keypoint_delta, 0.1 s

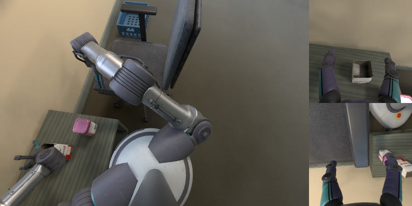R -210 496 312, 0 100 0, -14 0 -99, 83, tips 0 -50 96, 8 49 97, -8 49 97. L -494 576 4, -88 47 9, 10 0 100, 83, tips 0 50 96, 8 -49 97, -8 -49 97. Camera 835, 0 93 36, 100 0 0

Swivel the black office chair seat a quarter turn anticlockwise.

R500511499 L501511500500501500500501500
